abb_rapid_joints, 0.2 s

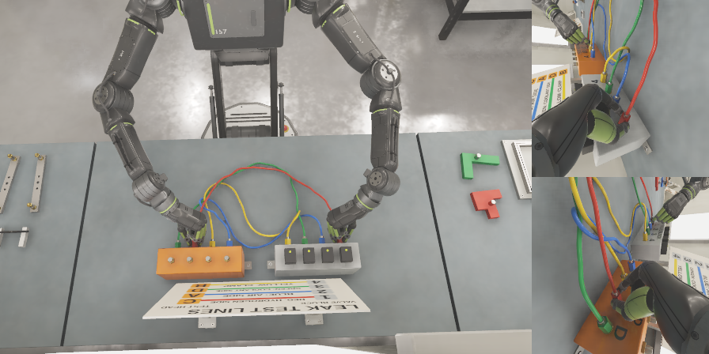R joints 61 29 -61 64 83 -45 -89, 675 -145 58, 66 -4 -75, -3 100 -8, 2, tips 17 36 124, 16 60 126, 7 45 62, -10 43 56, -22 42 51. L joints 69 38 -72 48 115 -50 -118, 682 277 57, 64 3 -77, 5 100 8, 2, tips 16 -36 123, 16 -60 126, 7 -45 63, -10 -43 56, -22 -42 50. Torso joints 450. Base. Camera 937 58 1140, -39 1 -92, 4 100 -1
T_ROB_R: MoveAbsJ [61.0,29.4,-60.9,63.7,83.5,-44.8,-88.9], vmax, fine, tool0;
T_ROB_R: g_MoveTo 2.3;
T_ROB_R: Set_thumb [16.8,35.6,123.6];
T_ROB_R: Set_index [16.1,60.2,126.1];
T_ROB_R: Set_middle [6.6,45.5,62.5];
T_ROB_R: Set_ring [-10.0,43.2,55.8];
T_ROB_R: Set_little [-21.9,41.9,50.6];
T_ROB_L: MoveAbsJ [68.9,37.8,-72.3,48.0,115.4,-49.7,-117.5], vmax, fine, tool0;
T_ROB_L: g_MoveTo 1.9;
T_ROB_L: Set_thumb [16.1,-35.7,123.1];
T_ROB_L: Set_index [16.3,-60.2,126.0];
T_ROB_L: Set_middle [6.7,-45.2,62.8];
T_ROB_L: Set_ring [-10.5,-43.1,55.9];
T_ROB_L: Set_little [-21.9,-41.7,50.5];
Set_torso [450.2];
Set_base [0.0,0.0,0.0];

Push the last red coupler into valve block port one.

T_ROB_R: MoveAbsJ [61.8,27.8,-60.2,59.7,84.5,-44.8,-91.8], vmax, fine, tool0;
T_ROB_R: g_MoveTo 0.0;
T_ROB_R: Set_thumb [18.8,71.6,104.6];
T_ROB_R: Set_index [23.5,21.6,104.0];
T_ROB_R: Set_middle [6.6,44.7,63.2];
T_ROB_R: Set_ring [-10.1,43.5,55.7];
T_ROB_R: Set_little [-21.5,41.9,50.5];
T_ROB_L: MoveAbsJ [69.5,35.0,-71.4,42.5,115.9,-50.8,-120.3], vmax, fine, tool0;
T_ROB_L: g_MoveTo 0.0;
T_ROB_L: Set_thumb [18.6,-69.4,105.6];
T_ROB_L: Set_index [23.3,-23.3,105.4];
T_ROB_L: Set_middle [6.7,-45.2,62.9];
T_ROB_L: Set_ring [-10.7,-43.4,55.8];
T_ROB_L: Set_little [-21.3,-41.2,50.8];
Set_base [-0.2,0.0,0.0];
